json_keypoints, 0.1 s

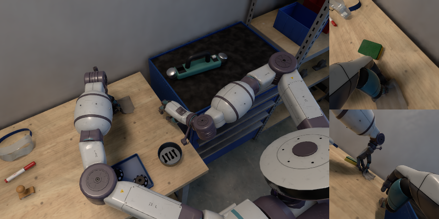R 704 139 58, 54 12 -83, 81 19 55, 20, tips 22 38 153, 30 78 154, 6 78 154. L 899 330 25, -2 -61 -79, -3 -79 61, 0, tips 21 -46 154, 30 -64 155, 5 -60 154. Camera 121 438 1032, 51 -26 -82, -49 -87 -3
{"right": {"points": [639.2, 124.1, 157.6, 687.6, 135.2, 46.6, 719.8, 142.6, 68.5], "thumb": [21.5, 37.8, 153.0], "index": [29.7, 77.8, 154.3], "middle": [5.7, 78.1, 154.2]}, "left": {"points": [901.4, 403.1, 120.0, 899.1, 321.8, 31.2, 899.6, 337.7, 18.9], "thumb": [20.6, -46.4, 153.5], "index": [30.0, -63.9, 155.3], "middle": [5.2, -60.3, 154.0]}}

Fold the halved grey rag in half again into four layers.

{"right": {"points": [639.4, 122.7, 161.6, 686.8, 134.0, 50.2, 719.1, 141.5, 71.6], "thumb": [21.5, 38.0, 153.2], "middle": [5.7, 77.2, 154.2]}, "left": {"points": [901.6, 401.8, 125.1, 898.9, 322.1, 34.8, 899.4, 338.1, 22.9], "thumb": [26.0, -81.9, 137.3], "index": [28.2, -38.2, 143.4], "middle": [6.7, -50.2, 147.9]}}
